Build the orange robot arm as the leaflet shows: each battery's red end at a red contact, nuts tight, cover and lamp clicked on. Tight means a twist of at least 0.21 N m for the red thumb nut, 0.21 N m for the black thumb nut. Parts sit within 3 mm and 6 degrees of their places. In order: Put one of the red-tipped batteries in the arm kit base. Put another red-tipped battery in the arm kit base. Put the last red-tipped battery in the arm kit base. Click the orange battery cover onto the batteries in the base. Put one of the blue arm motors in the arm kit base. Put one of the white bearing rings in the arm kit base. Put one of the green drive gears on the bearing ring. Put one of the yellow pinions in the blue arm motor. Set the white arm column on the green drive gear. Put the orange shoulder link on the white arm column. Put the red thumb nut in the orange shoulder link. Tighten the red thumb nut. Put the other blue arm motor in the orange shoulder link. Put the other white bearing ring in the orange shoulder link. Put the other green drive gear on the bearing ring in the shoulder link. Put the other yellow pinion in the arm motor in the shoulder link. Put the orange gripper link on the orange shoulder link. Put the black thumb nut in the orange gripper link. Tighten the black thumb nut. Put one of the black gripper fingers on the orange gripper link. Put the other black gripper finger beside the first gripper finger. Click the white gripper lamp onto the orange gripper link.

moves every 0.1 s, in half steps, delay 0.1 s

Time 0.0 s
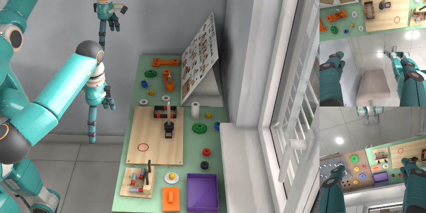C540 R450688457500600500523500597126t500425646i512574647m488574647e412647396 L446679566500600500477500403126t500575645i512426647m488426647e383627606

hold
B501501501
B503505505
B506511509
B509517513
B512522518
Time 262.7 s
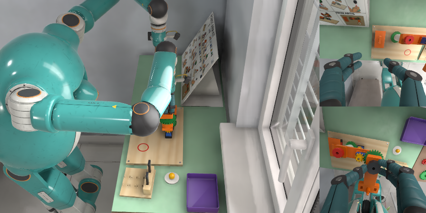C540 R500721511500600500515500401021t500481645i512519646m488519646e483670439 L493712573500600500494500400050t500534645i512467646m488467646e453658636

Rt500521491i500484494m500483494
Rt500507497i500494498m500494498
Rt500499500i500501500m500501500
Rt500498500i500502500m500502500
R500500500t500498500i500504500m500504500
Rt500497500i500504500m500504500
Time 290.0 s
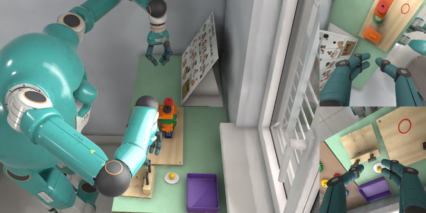C540 R484747474501600502542497591040t500471646i512527646m488527646e465685401 L493712573501600499409500458011t500515645i512486647m488486647e453661636

hold
R500500500
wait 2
R500512500498498500500t500503499i500499500
R500524500498496502500t500507498i500496499m500496499
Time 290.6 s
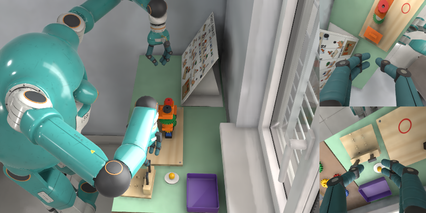C540 R485747474501600502542497591040t500471646i512527646m488527646e465685401 L493712573501600500409501458011t500515645i512486647m488486647e453661636

R500528500t500503499i500499500m500499500
R500524500t500506499i500495500m500495500
R500518500t500498501i500501501m500500501
R500512500t500497501
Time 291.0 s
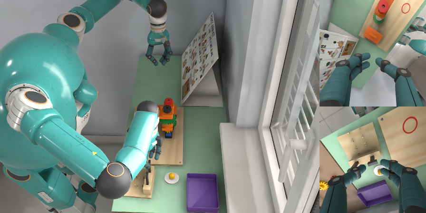C540 R484753474500600501540499592031t500477644i512524646m488524646e465688402 L493712573501600500409501458011t500515645i512486647m488486647e453661636

R500508500
R500506500m500501500
hold
hold
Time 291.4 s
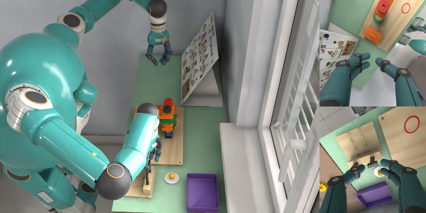C540 R484754474500600501540499592035t500473645i512526647m488525646e465690402 L493712573501600500409501458011t500515645i512486647m488486647e453661636

hold
Rt500504500i500495500m500495500
hold
Rt500504500i500495500
Rt500504500i500495500m500495500
Rt500504500i500495500m500495500
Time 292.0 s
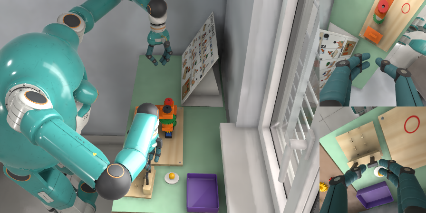C540 R484754474500600501540499592028t500477645i512522647m488521646e465690402 L493712573501600500409501458011t500515645i512486647m488486647e453661636

Rt500504500i500495500
Rt500504500i500495500m500495500
Rt500499500i500499500m500495500
Rt500499500m500495500
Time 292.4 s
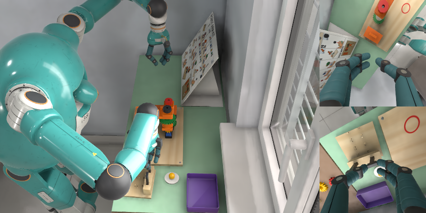C540 R484754474500600501540499592019t500480645i512517647m488516646e465690402 L493712573501600500409501458011t500515645i512486647m488486647e453661636

Rm500495500
Rt500507498i500494498m500498499
Rt500513496i500490497m500495497
Rt500516494i500486495m500492496
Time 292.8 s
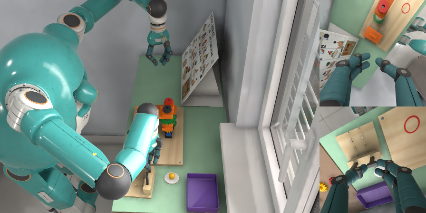C540 R484754474500600501540499592017t500480645i512517647m488511646e465690402 L493712573501600500409501458011t500515645i512486647m488486647e453661636

R500490500
R500472500i500484494
R500448500t500512496i500483494
R500426500t500511496e508452497
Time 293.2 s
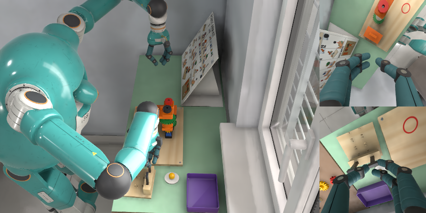C540 R485752474500600502540498591010t500484644i512518647m488504643e465688401 L493712573501600500409500458011t500515645i512486647m488486647e453661636

R498408504500508498500 Le500494498
R493398513502524496500
R489402525503544490500
R484420538504564484500
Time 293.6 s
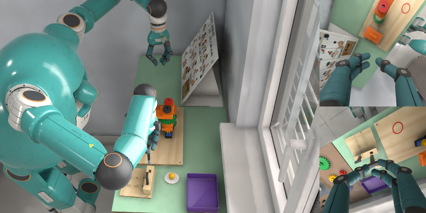C540 R484733476502600502548497588009t500484645i512518647m488503643e466677401 L493712573501600500409501458011t500515645i512486647m488486647e453660636

R481438550504576482500
R478452556502580482500
R477460560498582480500e549444590
R477464560496582479500e541408605
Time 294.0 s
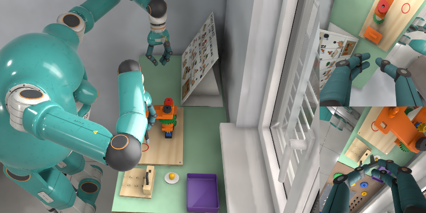C540 R480718485516599500584487552009t500484645i512518647m488503643e474670411 L493712573501600500409500458011t500515645i512486647m488486647e453660636

R477466562494582481500e528388618
R477466564492580485500e512390628
R479464564489572487500e498406629
R479468564489564489500e485416619
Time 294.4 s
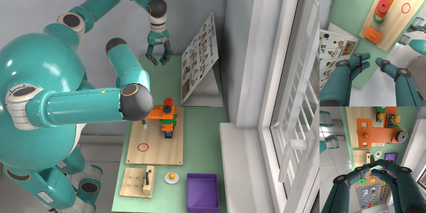C540 R475710498525595482597474497009t500484645i512518647m488503643e480648437 L493712573501600500409501458011t500515645i512486647m488486647e453660636

R482480554491548493500e482442597
R486494539496528496500i500482493e487474565
R492502521498514498500
R497502510
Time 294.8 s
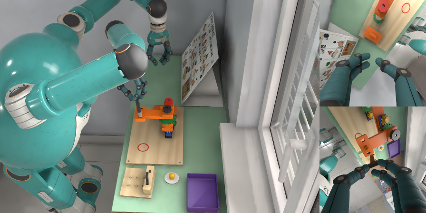C540 R471706509521592467588467465009t500484645i512518647m488503643e476636458 L493712573501600500409500458011t500515645i512486647m488486647e453660636

hold
R500500500
hold
hold
R498500502498498496500
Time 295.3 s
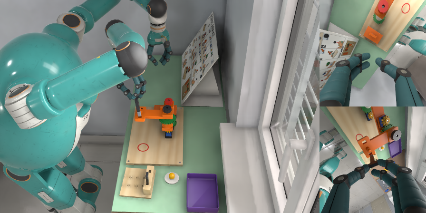C540 R471706511521592466587467463009t500484645i512518647m488503643e476636460 L493712573501600500409501458011t500515645i512486647m488486647e453660636

R496502504499498490500
R494504503
R496508502498500498500
R498508502
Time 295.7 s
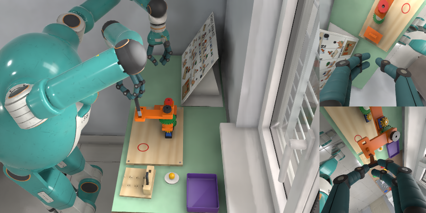C540 R470707511525591466586463464009t500484645i512518647m488503643e476635462 L493712573501600500409501458011t500515645i512486647m488486647e453660636

R500506502
R498506504
hold
R498502502
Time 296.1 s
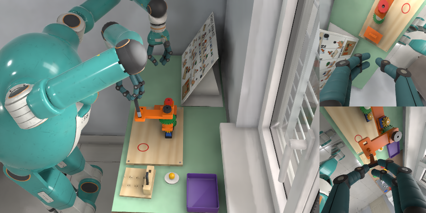C540 R470708512525590465586462464009t500484645i512518647m488503643e476636463 L493712573501600500409501458011t500515645i512486647m488486647e453660636

R500502502
R500502502
R500502500
R500502500
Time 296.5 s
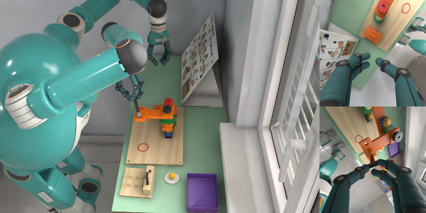C540 R469709512525590465586462464009t500484645i512518647m488503643e476636463 L493712573501600500409501458011t500515645i512486647m488486647e453660636

R500504498t500510496i500481492
hold
R502500500
hold
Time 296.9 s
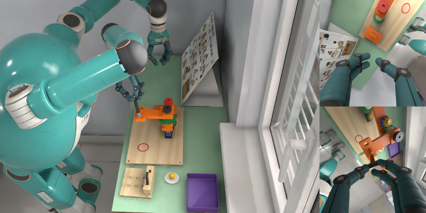C540 R469709512525590465586462464009t500484645i512518647m488503643e476636463 L493712573501600500409501458011t500515645i512486647m488486647e453660636

hold
R500498498506500503500
R503498494511502507500
R507498487513500509500
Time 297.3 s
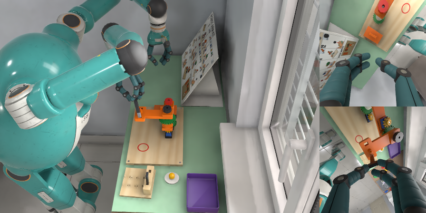C540 R470709512525591467586463464009t500484645i512518647m488503643e476636462 L493712573501600500409501458011t500515645i512486647m488486647e453660636

R508500483515498510500
R508500483519496512500
R508500483523496514500
R510502481523498514500
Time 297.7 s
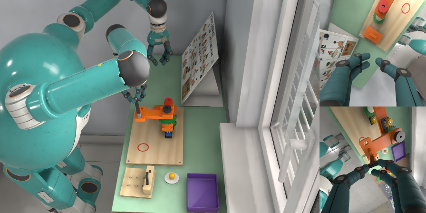C540 R471709509518596478589475461009t500484645i512518647m488503643e478639450 L493712573501600500409501458011t500515645i512486647m488486647e453660636

R510506481523500512500
R510512485523500512500
R509518487519500512500
R507524493
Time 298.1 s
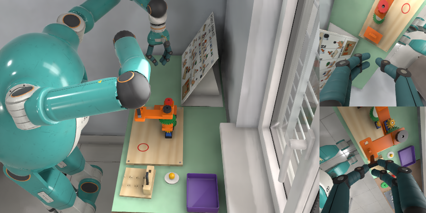C540 R473710506508600495591491459009t500484645i512518647m488503643e478645435 L493712573501600500409501458011t500515645i512486647m488486647e453660636

R502530498504500502500
R500536500
R498536498
R500532498
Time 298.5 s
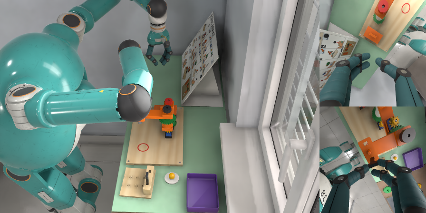C540 R474717505504600500591496459009t500484645i512518647m488503643e479650431 L493712573501600500409501458011t500515645i512486647m488486647e453660636

R500524500
R500518502
R500516500
R500512500
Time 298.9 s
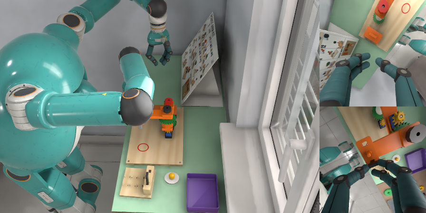C540 R474722505504600500591496459009t500484645i512518647m488503643e480653431 L493712573501600500409501458011t500515645i512486647m488486647e453660636

R500506500
R500502500
hold
hold
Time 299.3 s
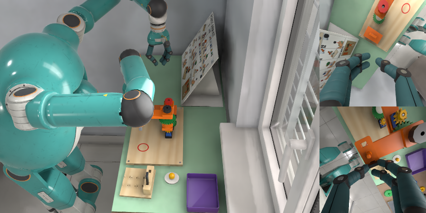C540 R474724505504600500591496459009t500484645i512518647m488503643e480655431 L493712573501600500409501458011t500515645i512486647m488486647e453660636

hold
Rt500505499i500490497
Rt500501500i500499500
Rt500499500i500501500m500502500
Rt500497499i500503499m500503500
Rt500496499i500503499m500505500
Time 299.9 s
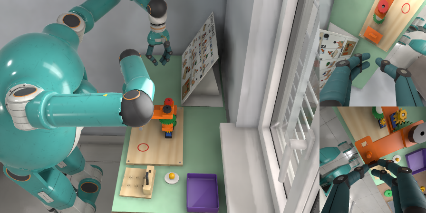C540 R474724505504600500591496459011t500483645i512519648m488503642e480654431 L493712573501600500409501458011t500515645i512486647m488486647e453660636

Rt500492500i500507499m500514502
Rt500489501i500509500m500520503
Ri500507500m500518503
Rm500512502
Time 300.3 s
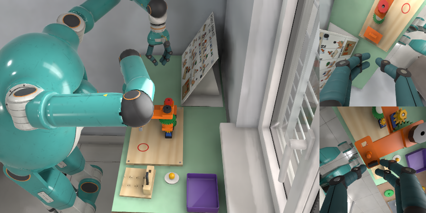C540 R474724505504600500591496459028t500475645i512525647m488516644e480655431 L493712573501600500409501458011t500515645i512486647m488486647e453660636

Rm500507501
hold
hold
R503500486500504500500
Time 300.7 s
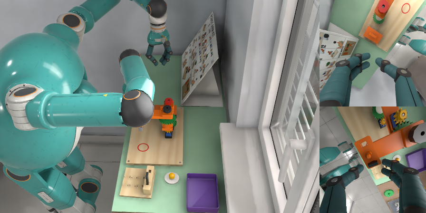C540 R474724505504600500591496459041t500470645i512529647m488528646e480655431 L493712573501600500409501458011t500515645i512486647m488486647e453660636

R508502461500512500500
R513512433500528500500e477498435
R515528415500546502500e470506422
R518540409500560502500e465518418
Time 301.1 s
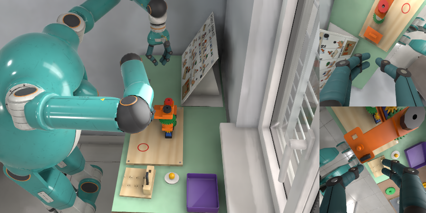C540 R475725497504600499586496449042t500470645i512529647m488528646e477654423 L493712573501600500409500458011t500515645i512486647m488486647e453660636

R516548407502570502500e459524417
R516544411502570502500
R517546413500566502500
R518542422500556500500
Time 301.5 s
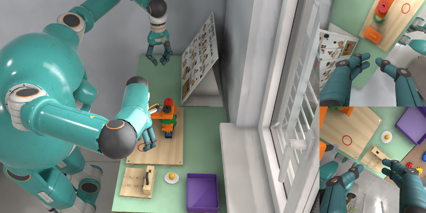C540 R479734477502600499552498415042t500470645i512529647m488528646e469659406 L493712573501600500409500458011t500515645i512486647m488486647e453660636

R517544435500544500500
R513542453502530500500
R507536473500516500500
R503524488
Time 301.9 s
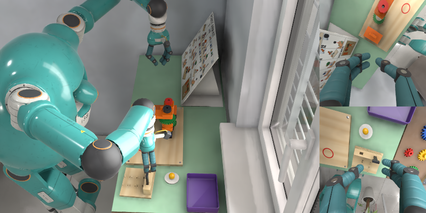C540 R483744463501600499520499402042t500470645i512529647m488528646e461663395 L493712573501600500409501458011t500515645i512486647m488486647e453660636

R500510496
R500502500
hold
hold
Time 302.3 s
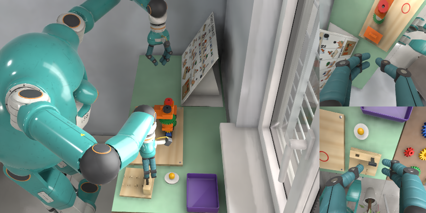C540 R483747461501600499518499402042t500470645i512529647m488528646e461665395 L493712573501600500409501458011t500515645i512486647m488486647e453660636

hold
R500512500
R500524500
R500528500
R500524500e504508502
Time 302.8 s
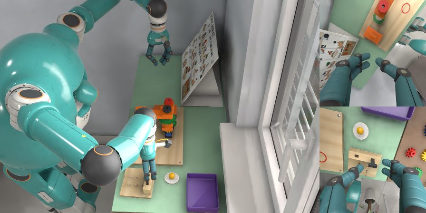C540 R483750461501600499518499402042t500470645i512529647m488528646e461666395 L493712573501600500409501458011t500515645i512486647m488486647e453660636

R500518500e502504500
R500512498e502502502
R500510500
R500506500
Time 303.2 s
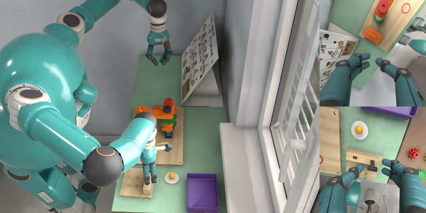C540 R483754461501600499518499402042t500470645i512529647m488528646e462668395 L493712573501600500409501458011t500515645i512486647m488486647e453660636

hold
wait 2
Rt500505500i500495500m500496501
hold
Rt500505500i500495500m500496500
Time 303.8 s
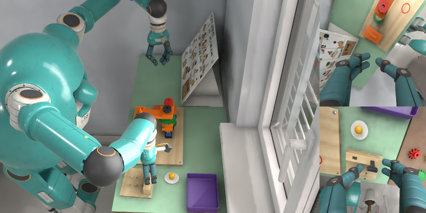C540 R483754461501600499518499402040t500471645i512529647m488528646e462668396 L493712573501600500409501458011t500515645i512486647m488486647e453660636

Rt500505500i500495500m500495500
Rt500505500i500495500m500494500
Rt500505500i500495500
Rt500505500i500495500m500495500
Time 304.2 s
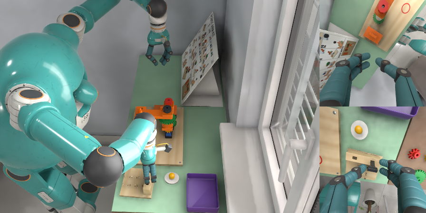C540 R483754461501600499518499402028t500478645i512522647m488522647e462668396 L493712573501600500409501458011t500515645i512486647m488486647e453660636

Rt500505500i500495500m500495500
Rt500505500i500495500m500495500
Rt500499500i500495500m500499500
Rt500499500i500495500
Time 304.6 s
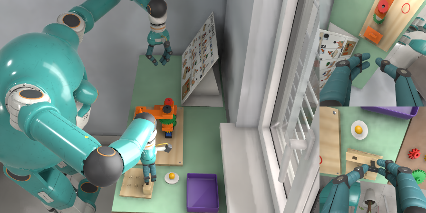C540 R483754461501600499518499402018t500482646i512516647m488519647e462668396 L493712573501600500409501458011t500515645i512486647m488486647e453660636

Rt500502499i500499500m500497499
Rt500509497i500497498m500493498
Rt500515495i500493497m500489497
Rt500517494i500491496m500486495
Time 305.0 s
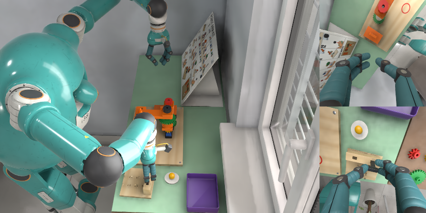C540 R483754461501600499518499402016t500482645i512513646m488518647e462668396 L493712573501600500409501458011t500515645i512486647m488486647e453660636

R500490500t500514494m500485494
R498472500i500495498m500483493
R498448500t500512495m500481493
R500424504
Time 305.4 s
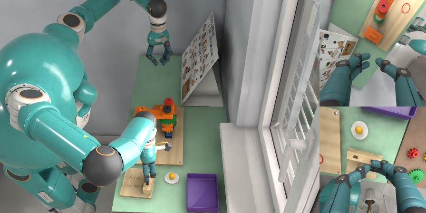C540 R483752461501600499518498402009t500487645i512504643m488520648e461667395 L493712573501600500409500458011t500515645i512486647m488486647e453660636

R498412520498486498500
R489412543494466495500
R483422563493448491500e533456548
R480430572491434487500e538456556
